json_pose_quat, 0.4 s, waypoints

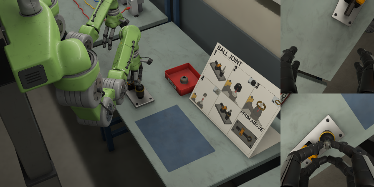R 412 216 113, 0 0 -100, -65 -76 0, 11, tips 18 -13 145, 18 14 145, -18 5 142, -18 -6 142. L 442 480 181, 0 0 -100, -91 -42 0, 126, tips 18 74 146, 18 -74 146, -18 -74 147, -18 74 147. Base. Camera -70 -1061 1260, 27 69 -67, 90 -43 -8
{"right": {"position": [0.412, 0.216, 0.113], "rotation": [0.002, 0.939, -0.344, 0.001], "gripper": 0.011, "thumb": [0.018, -0.013, 0.145], "index": [0.018, 0.014, 0.145], "middle": [-0.018, 0.005, 0.142], "ring": [-0.018, -0.006, 0.142]}, "left": {"position": [0.442, 0.480, 0.181], "rotation": [0.001, -0.842, 0.539, -0.001], "gripper": 0.126, "thumb": [0.018, 0.074, 0.146], "index": [0.018, -0.074, 0.146], "middle": [-0.018, -0.074, 0.147], "ring": [-0.018, 0.074, 0.147]}, "base": [0.000, 0.000, 0.000]}

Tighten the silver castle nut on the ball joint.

{"right": {"position": [0.419, 0.220, 0.113], "rotation": [0.003, 0.873, -0.488, 0.001], "gripper": 0.000, "thumb": [0.018, 0.000, 0.139], "index": [0.018, -0.006, 0.135], "middle": [-0.018, -0.007, 0.136], "ring": [-0.018, 0.007, 0.136]}, "left": {"rotation": [-0.001, -0.845, 0.535, 0.001], "thumb": [0.018, 0.074, 0.147], "index": [0.018, -0.074, 0.147], "middle": [-0.018, -0.073, 0.147]}}
